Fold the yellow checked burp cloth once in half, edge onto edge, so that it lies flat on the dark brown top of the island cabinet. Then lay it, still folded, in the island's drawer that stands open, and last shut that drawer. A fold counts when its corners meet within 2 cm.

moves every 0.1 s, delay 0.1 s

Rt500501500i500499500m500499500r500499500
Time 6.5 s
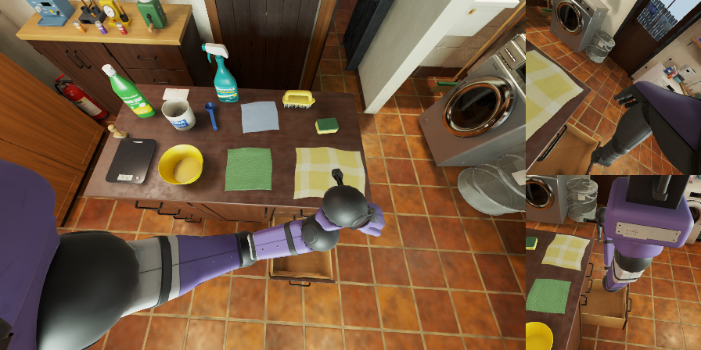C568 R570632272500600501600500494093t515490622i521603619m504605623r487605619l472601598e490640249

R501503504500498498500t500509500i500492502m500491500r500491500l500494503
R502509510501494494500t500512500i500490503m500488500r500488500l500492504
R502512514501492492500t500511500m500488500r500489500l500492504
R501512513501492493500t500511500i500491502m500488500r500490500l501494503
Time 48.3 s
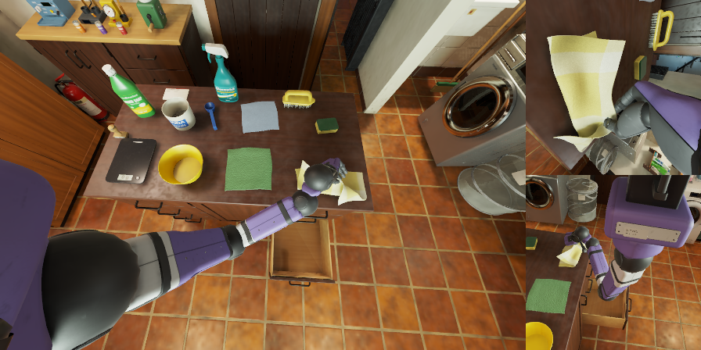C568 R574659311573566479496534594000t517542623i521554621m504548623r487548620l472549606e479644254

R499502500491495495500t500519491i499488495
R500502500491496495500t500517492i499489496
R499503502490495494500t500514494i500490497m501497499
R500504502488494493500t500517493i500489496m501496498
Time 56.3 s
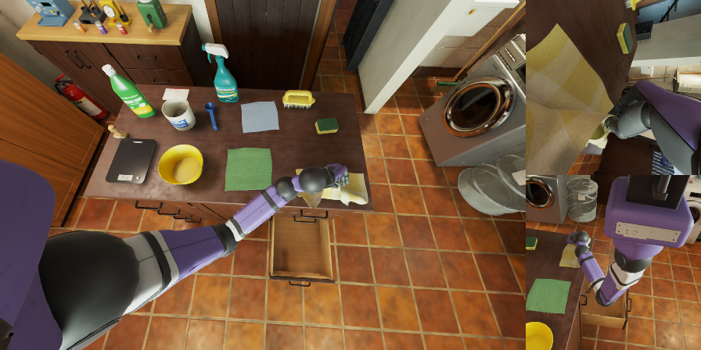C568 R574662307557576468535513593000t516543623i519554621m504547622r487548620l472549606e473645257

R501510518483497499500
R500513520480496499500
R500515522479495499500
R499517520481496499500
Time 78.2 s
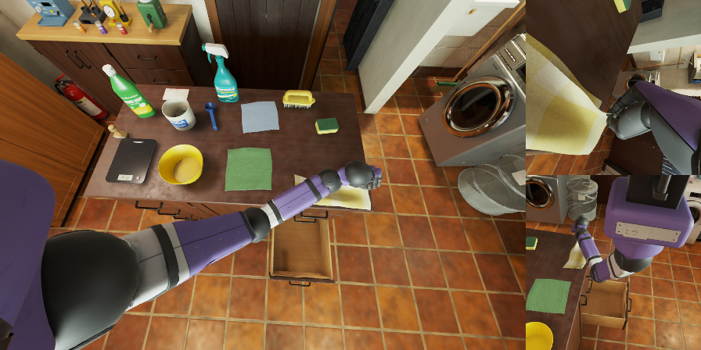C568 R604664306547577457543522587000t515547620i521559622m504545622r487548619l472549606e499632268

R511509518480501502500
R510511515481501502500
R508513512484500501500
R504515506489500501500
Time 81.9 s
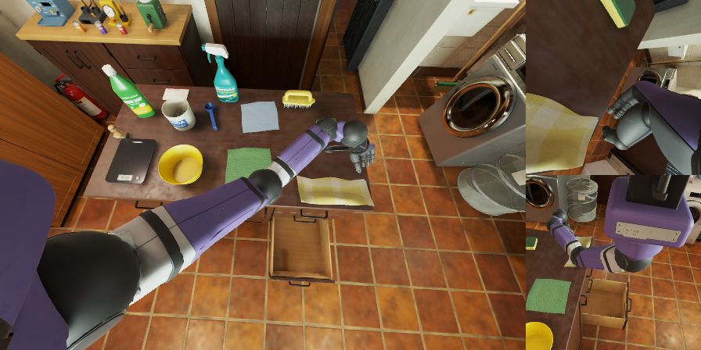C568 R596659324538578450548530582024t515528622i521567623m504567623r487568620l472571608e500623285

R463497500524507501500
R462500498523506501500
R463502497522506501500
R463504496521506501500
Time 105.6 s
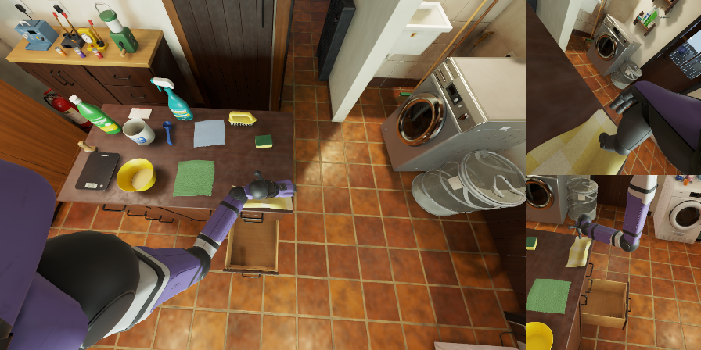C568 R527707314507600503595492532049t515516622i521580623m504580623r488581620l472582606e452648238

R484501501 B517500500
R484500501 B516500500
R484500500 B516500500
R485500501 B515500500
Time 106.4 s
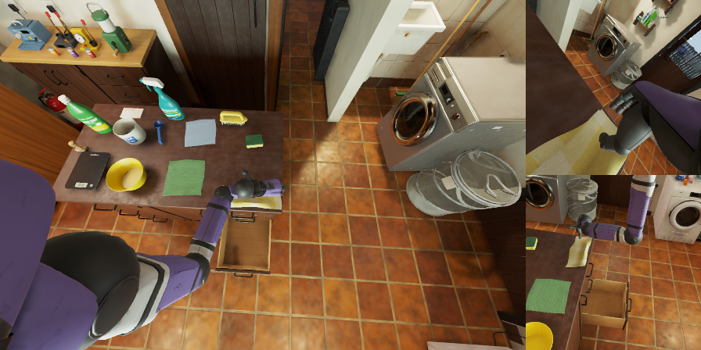C568 R515707315507600503595492532049t515516622i521580623m504580623r488581620l472582606e451648234

R486500501 B514500500
R487500501 B513500500
R488500501 B513500500
R488500501 B512500500
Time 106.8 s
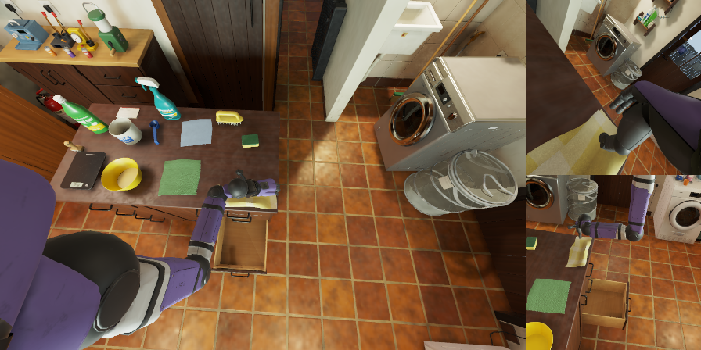C568 R509707315507600503595493532049t515516622i521580623m504580623r488581620l472582606e452648233

R489500501 B512500500
R488500501 B512500500
R489500501 B511500500
R490500500 B510500500
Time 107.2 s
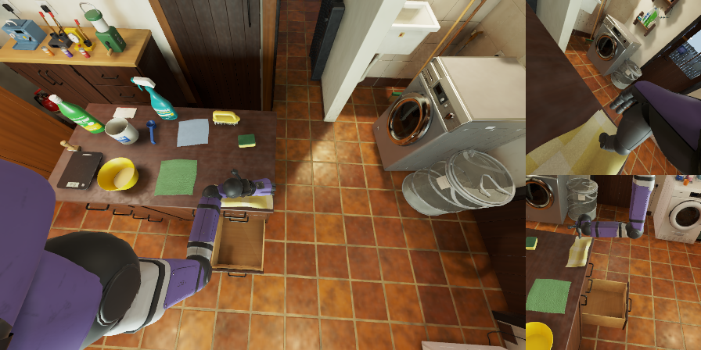C568 R504707315507600503594493532049t515516622i521580623m504580623r488581620l472582606e453647233

R490500500 B510500500
R491500501 B510500500
R492500501 B509500500
R492500501 B508500500
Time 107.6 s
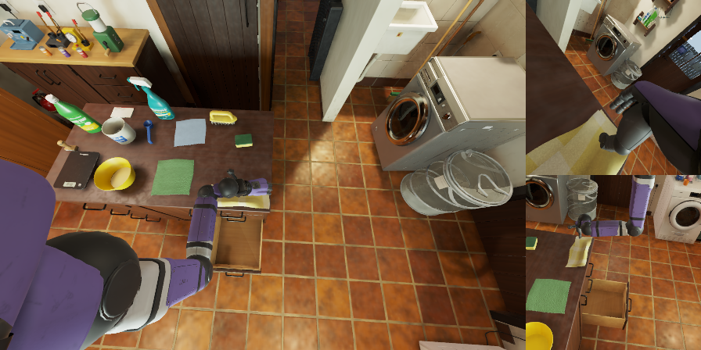C568 R500707316507600503595493532049t515516622i521580623m504580623r488581620l472582606e454647233

R492500500 B508500500
R493500501 B507500500
R494500500 B506500500
R494500501 B506500500
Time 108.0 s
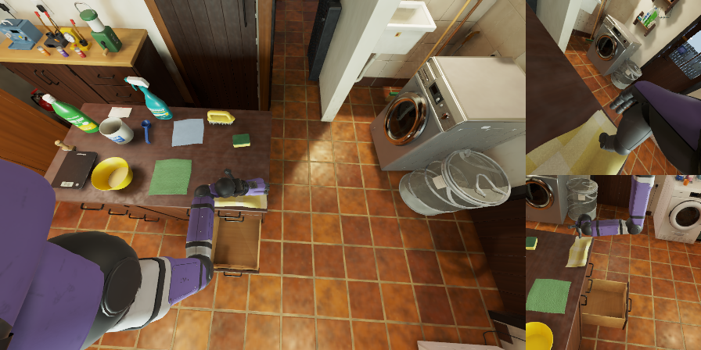C568 R497707316507600503594493532049t515516622i521580623m504580623r488581620l472582606e454648233

R495500500 B506500500
R495500500 B505500500
R496501500 B504500500
R497500500 B503500500
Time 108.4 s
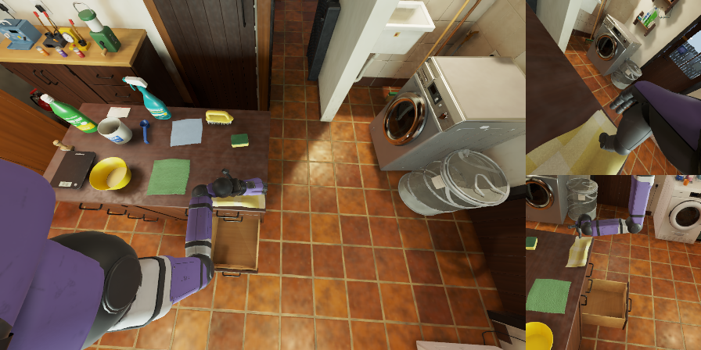C568 R495707316507600503595493532049t515516622i521580623m504580623r488581620l472582606e455648233

R497500500 B503500500
hold
R499500500 B502500500
hold
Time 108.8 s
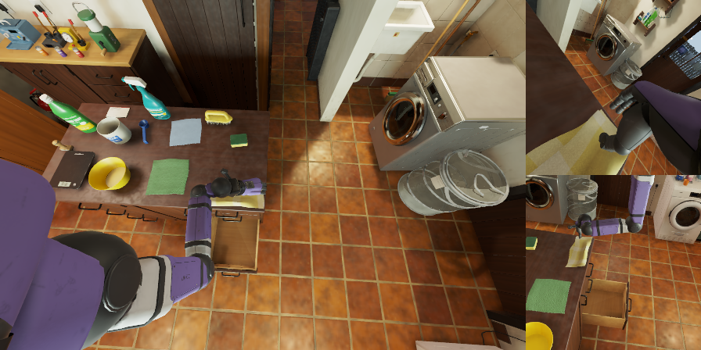C568 R494707316507600503594493532049t515516622i521580623m504580623r488581620l472582606e455648233

hold
R499500500
hold
hold
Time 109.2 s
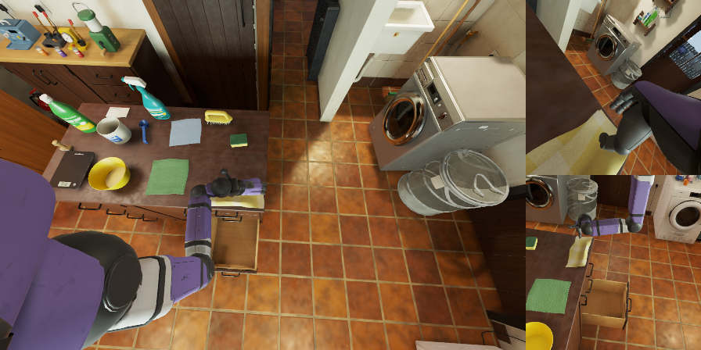C568 R494707316507600503595493532049t515516622i521580623m504580623r488581620l472582606e455648233

hold
R499503499502503501500
R497507498504506503500
R496511496507510505500
R495514496509513505500
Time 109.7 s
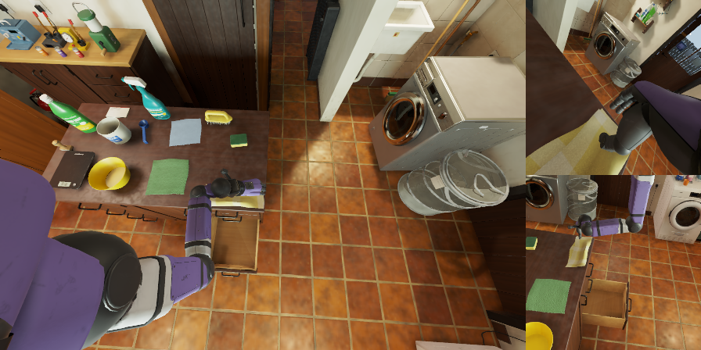C568 R493708316505600505596494528049t515516622i521580623m504580623r488581620l472582606e455648233

R495516496509514503500
R496515498508514501500
R498511499506512500500
R499507500504509499500
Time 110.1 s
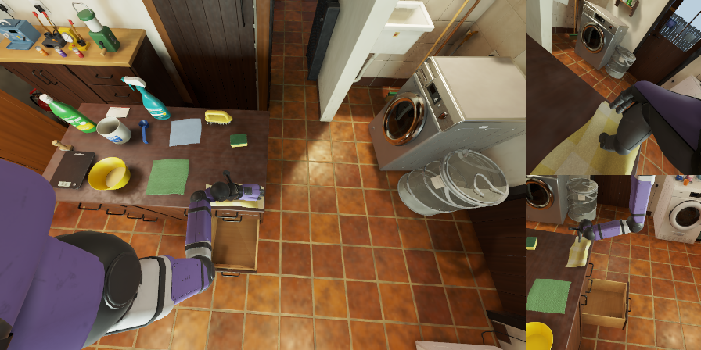C568 R491714314503598517600496508049t515516622i521580623m504580623r488581620l472582606e456647232

R500504500
hold
R500500499500500500500
hold
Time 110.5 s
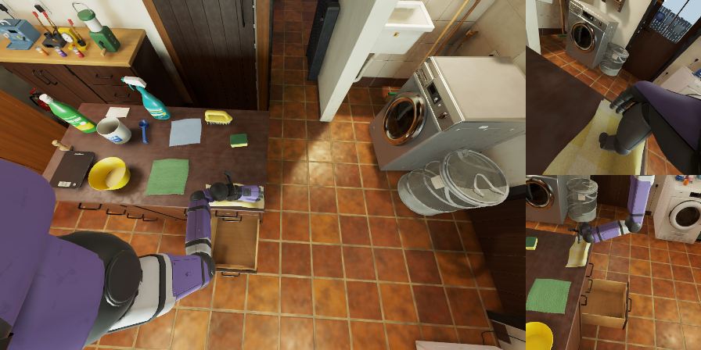C568 R491716315505598521600495500049t515516622i521580623m504580623r488581620l472582606e456648234

hold
R500501500
R500502500
R500503500
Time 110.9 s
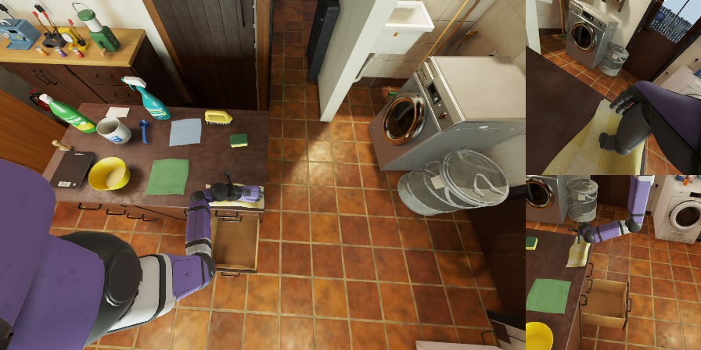C568 R491717314505598521600495500049t515516622i521580623m504580623r488581620l472582606e456648234

R500503500
R500503500
R500503500
hold
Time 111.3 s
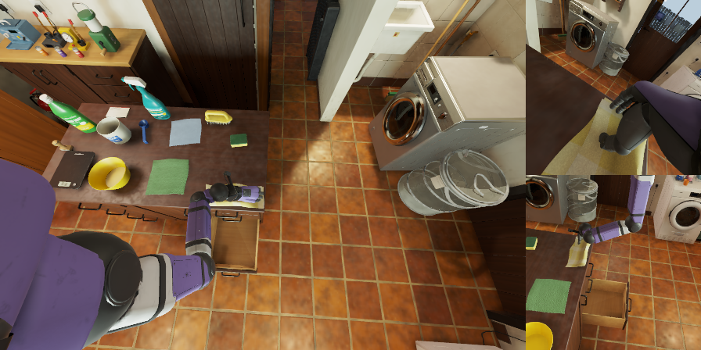C568 R491718315505598521600495500049t515516622i521580623m504580623r488581620l472582606e456648234

R500500500
Rm500501500
Rt501499501
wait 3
R500501499500500501500
R500502500
R501502507499496501500t500498500
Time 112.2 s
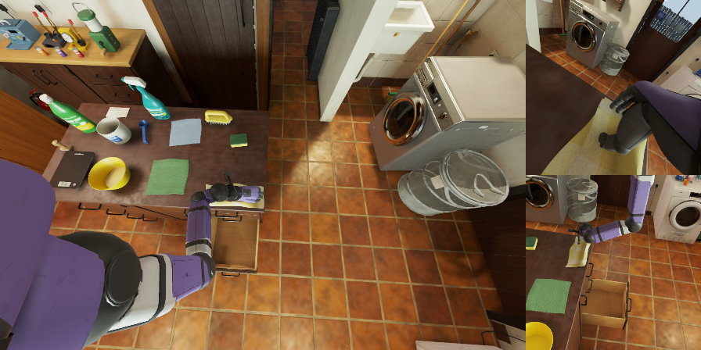C568 R491718314504598521600496500049t515516622i521580623m504580623r488581620l472582606e456648234

R501501517497491501500
R501501526496486500500
R500501532495482500500
R498501534494480500500m500500501
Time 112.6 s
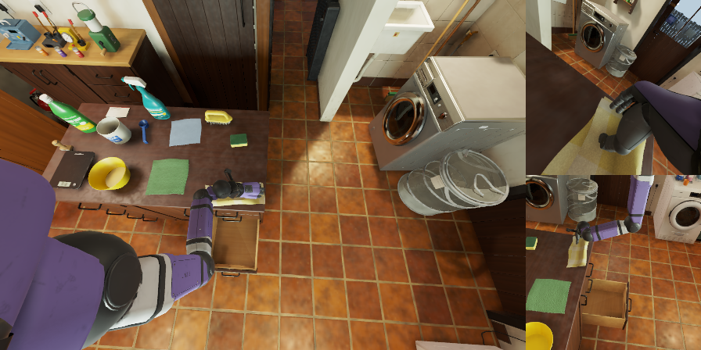C568 R491718320501598517599497511050t514515622i521580623m504580622r487581620l472582606e455648236

R496501535494479499500
R492501535494479499500
R490501534495479499500t502500500
R487501533495480498500m500502500
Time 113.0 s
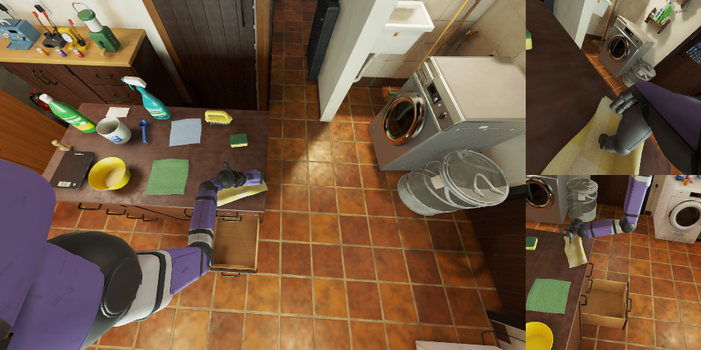C568 R490718334498600508592499540050t514514622i521580623m504579623r487581620l472582606e454648243

R485501531495480497500
R481501530497479498500t501501500
R479501526499479499500
R477501520500480500500
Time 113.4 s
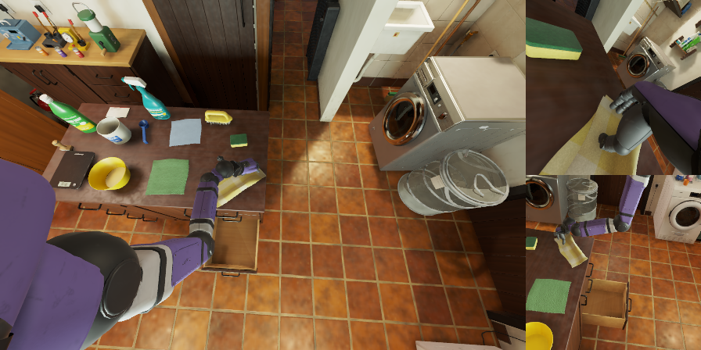C568 R483718347500600501576499565050t515515622i521580623m504580623r487581620l472582606e454648250

R475501516501481500500m501501501
R477501511501483500500
R481501508500487500500
R489501504500493501500
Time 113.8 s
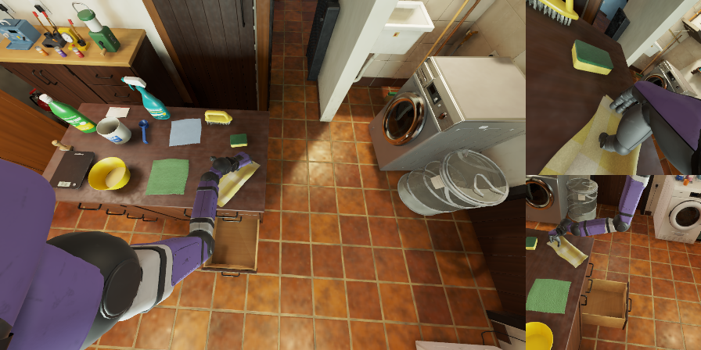C568 R473718354501600501554499584050t515516622i521580623m504581623r487581620l472582606e454648250

R495501501
hold
Rt501499500m500500499
R498501500500499500500
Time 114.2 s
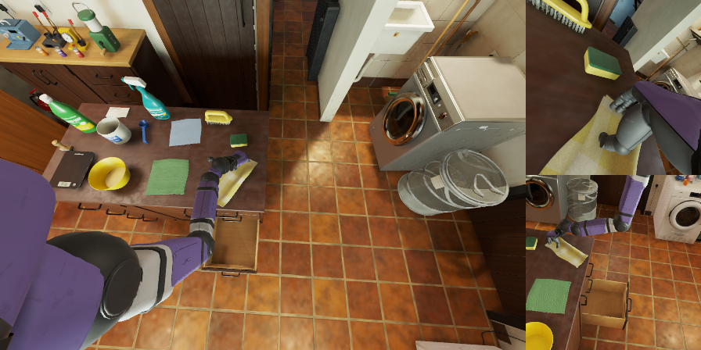C568 R471718355500600501551499586049t515516622i521580623m504581624r487581620l472582606e454648250

R493501502500495500500t501498500
R486501504501490500500
R479501505501486500500t501498501
R473501504501483500500
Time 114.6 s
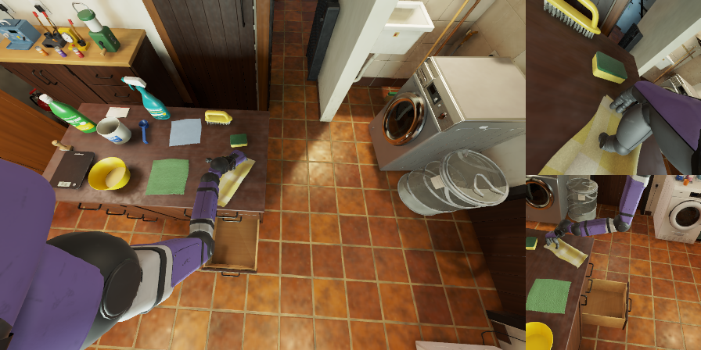C568 R467718356501600501542499591050t515515622i521580623m504581622r487581620l472582606e454648250

R469501503500481500500
R469501501500480500500
R469501499500480501500m500499500
R469501496501480501500
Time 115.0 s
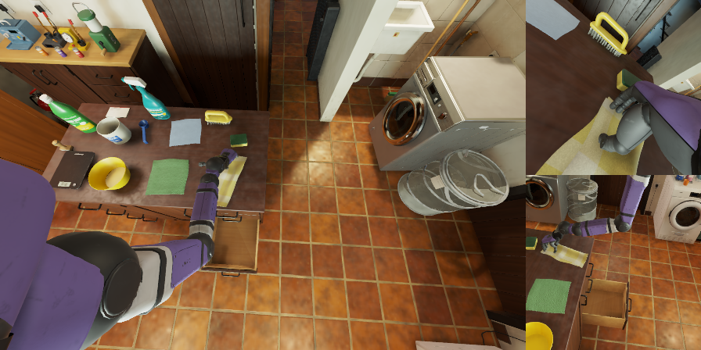C568 R455718357501600501515499599051t515514622i521580623m504581622r487581620l472582606e454648248

R469501494501480501500
R469501492500480500500
R470501489500480500500t502500500
R471501487500480501500
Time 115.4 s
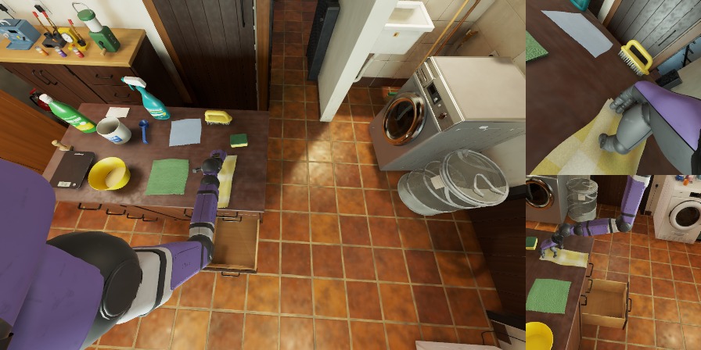C568 R442718355501600501487499599050t515514622i521580623m504580623r487581620l472582606e454648247

R473501485500481501500
R474501484500481501500
R476501479500480501500
R479501477500480501500
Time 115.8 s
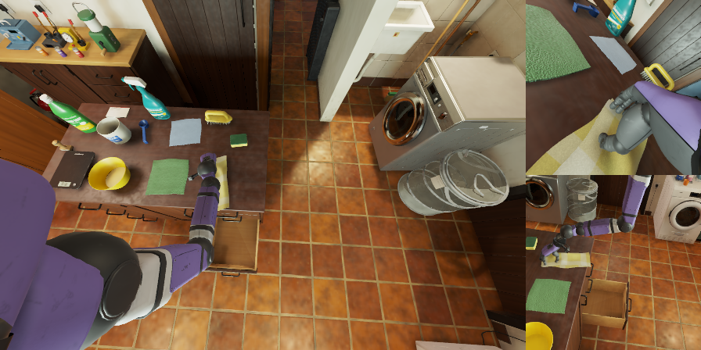C568 R431718349500600501459499591050t515515622i521580623m504580623r487581620l472582606e454648245

R482501473502480499500
R485501470503480497500t501499500
R488502467505480495500
R490501468506481495500
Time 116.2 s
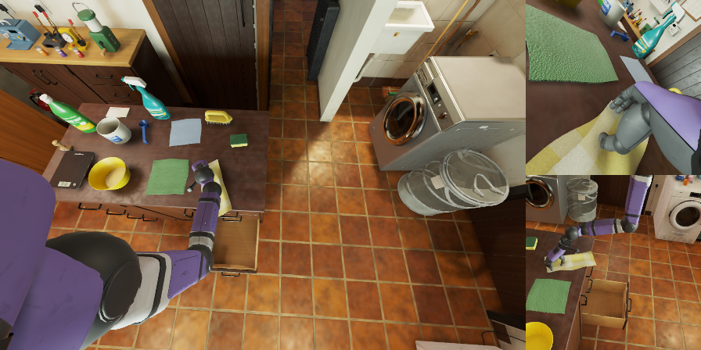C568 R424718337503600505434498575049t515516622i521580623m504580623r487581620l472582606e454648240

R492501466507481495500
R495501465507480496500
R498501465507480496500t501498500
R501502465508481497500
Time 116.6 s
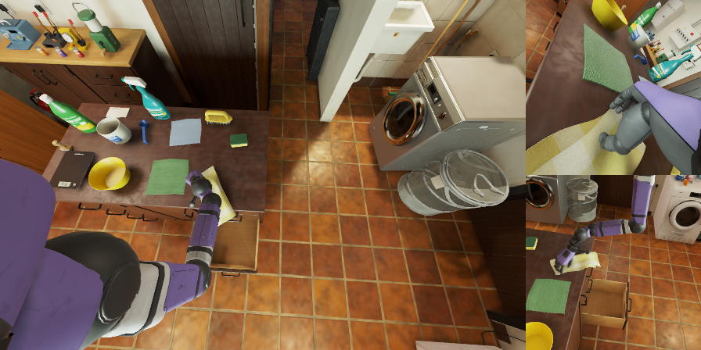C568 R421718324507598517415497553049t515516622i521580623m504580623r487581620l472582606e454647229

R504502465508481497500
R507501465508481498500
R510501466508481499500
R511502468508482499500
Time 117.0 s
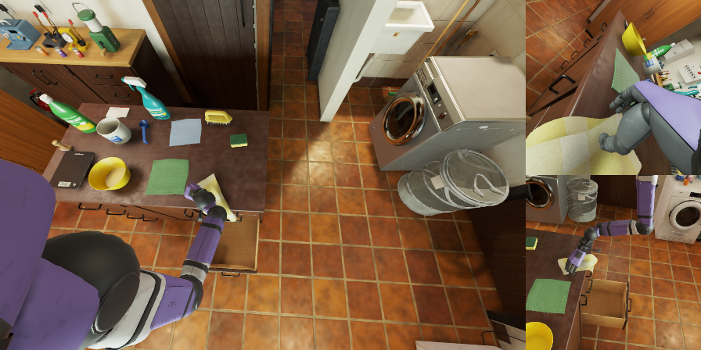C568 R423718309504595530404496527050t515515622i521580623m504580623r487581620l472582606e449645219

R511501474507484499500
R509501480505488500500
R507501490503493500500
Rt502500500
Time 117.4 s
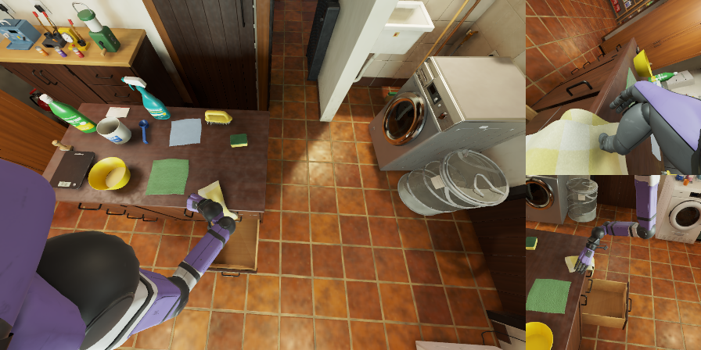C568 R426718300498592540400495507050t515515622i521580623m504580623r487581620l472582606e440644218

hold
hold
hold
Rt502500500
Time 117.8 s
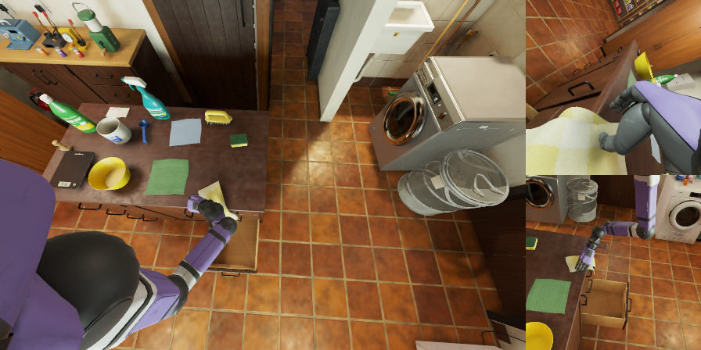C568 R427718299498592540400495505049t515516621i521580623m504580623r487581620l472582606e439644219

hold
hold
hold
hold
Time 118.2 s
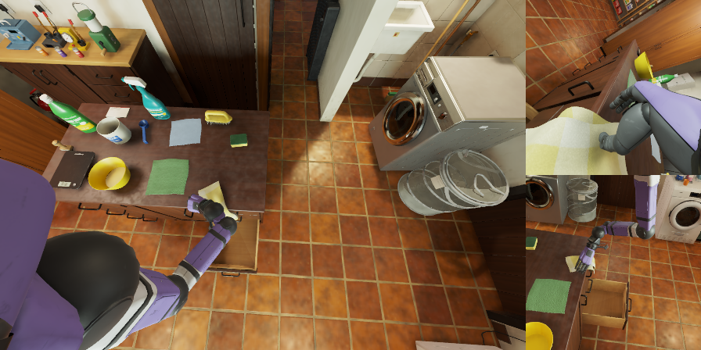C568 R427718300498592540400495506049t515516621i521580623m504580623r487581620l472582606e439644219

hold
hold
Rt501500500
hold
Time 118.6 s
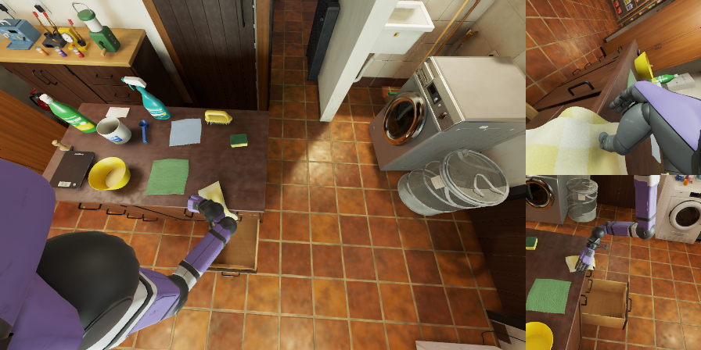C568 R427718300498592540400495506049t515516621i521580623m504580622r487581620l472582606e439644219

hold
hold
hold
hold
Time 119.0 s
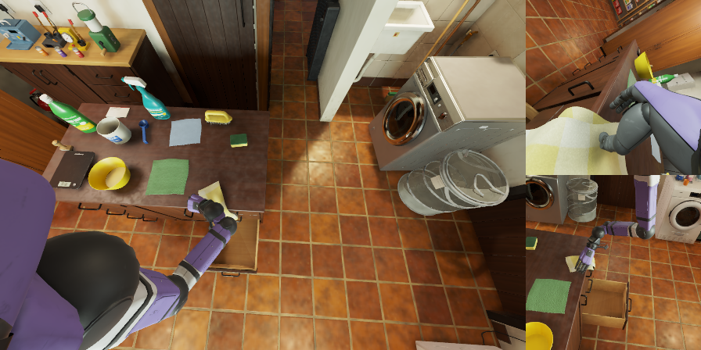C568 R427718300498592540400495506049t515516621i521580623m504580623r487581620l472582606e439644219

R500500501499504502500t501501500
R500499502498507505500
R501499503497511508500
R502498505496514509500
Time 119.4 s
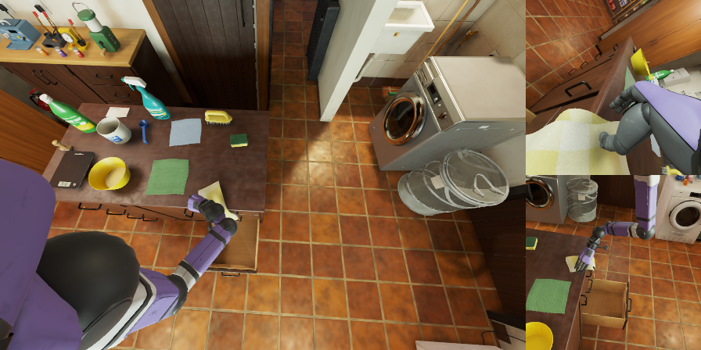C568 R427718300496592538401491512048t515517621i521580623m504580623r487581620l472582606e438644219

R502498505497516510500
R502498505497516510500t501499501
R502499504497516509500
R502499504497516508500t501499501
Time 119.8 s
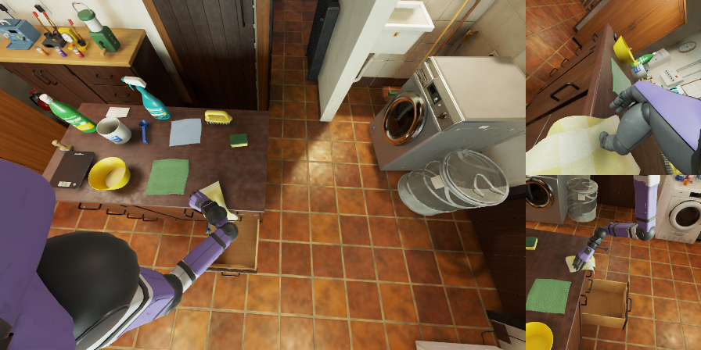C568 R428717302492593535409479535048t515517621i521580623m504580623r487581620l472582606e435643220

R502500504497517507500
R502500504497518506500
R502501504497518505500t501498500
R502501504496517504500
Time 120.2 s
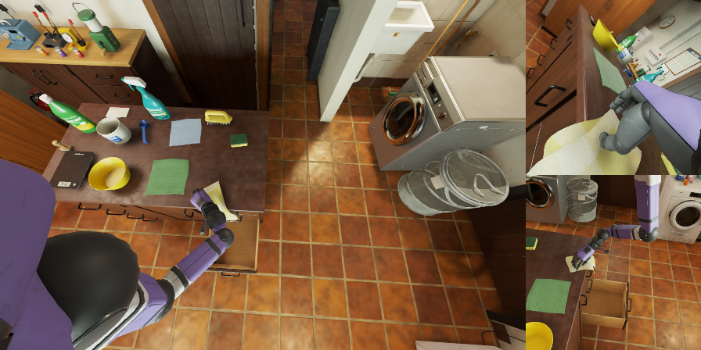C568 R429716304491594533423473557048t515517622i521580623m504580623r487581620l472582606e431642217

R503501504496517504500
R503501504496518504500t502498501
R503502503496518504500
R504502503496518504500
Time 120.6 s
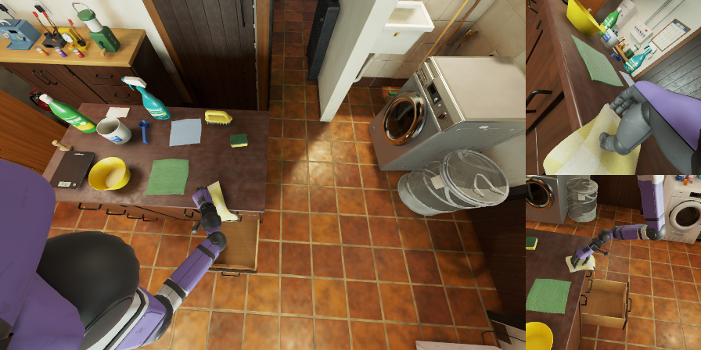C568 R430716305493596528441473576049t514516622i521580623m504580623r487581620l472582606e432639208

R504502502497518505500
R504502501498517505500t503498500
R504503501498514503500
R503503501498511501500t504497501
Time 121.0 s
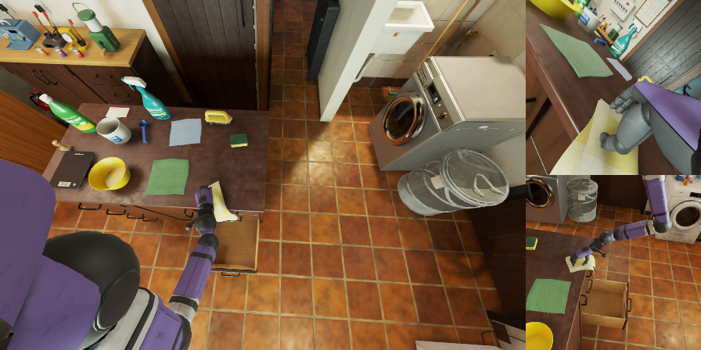C568 R432716307493597525463474589048t514517621i521580623m504580623r487581620l472582606e447637198

R502502500498510500500
R503502500498510500500
R503503501496512499500
R503504503493513499500
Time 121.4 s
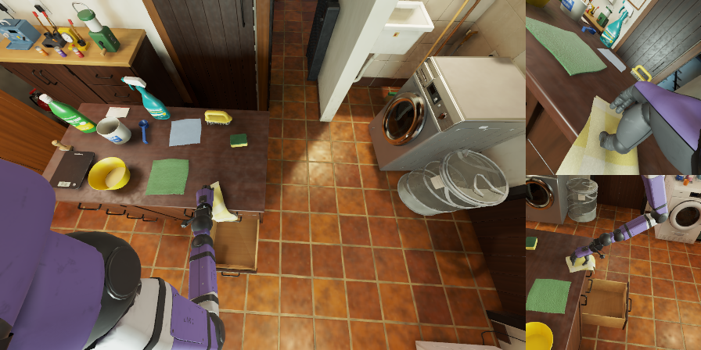C568 R433716307497598521479479596047t516518622i521580623m504580623r487581620l472582606e473637202

R503504503491514499500t502495500
R503505502490515499500
R503504502491513499500
R502503501493510500500t501496501
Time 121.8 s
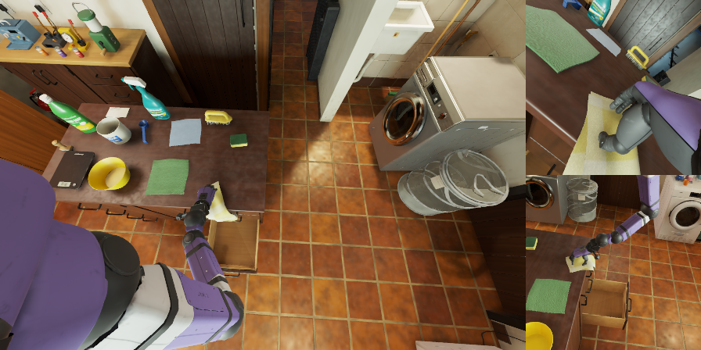C568 R435718308500600508499492600049t516516621i521580623m504580623r487581620l472582606e479639212

R501503500495506500500
R501503500496504500500
Rt500499500i500498500r500495500l500495501
Rt499505500i500495500m500498500r500493500l500493501
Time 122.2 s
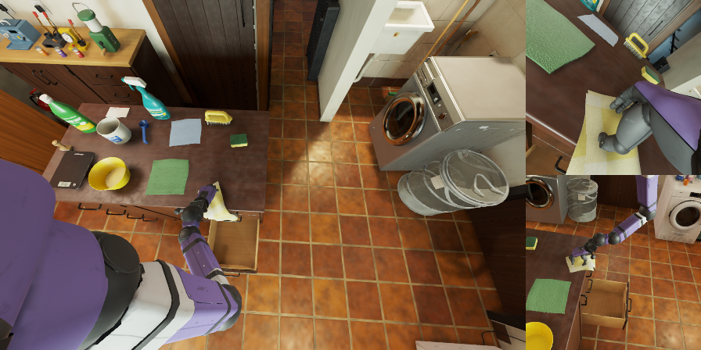C568 R435718308500600502506498600049t516515622i521580623m504580622r488580620l472581606e477641214

Rt500509499i500493500m500497500
hold
Rt500505500m500498500r500497500l500498500
Rt499501500m500498500r500497500l500497500
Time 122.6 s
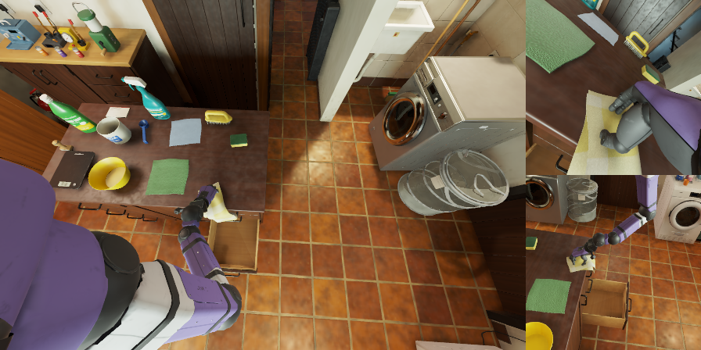C568 R435718308500600502506498600039t516521621i521573623m504577623r488574620l472575607e477641214

Ri500499500m500497500r500496500l500496500
Rr500497500
Rr500497500
Rt499500501l500499500
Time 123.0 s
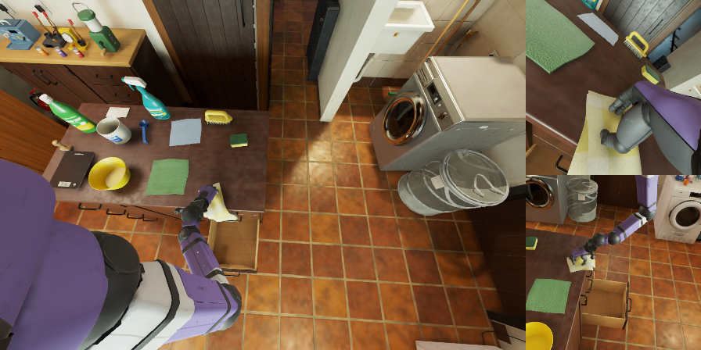C568 R435718308500600502506498600038t516521621i521572623m504575623r488569620l472571607e477641214

hold
Rm500498500l500499501
Rr500499500
Ri500499500l500498500
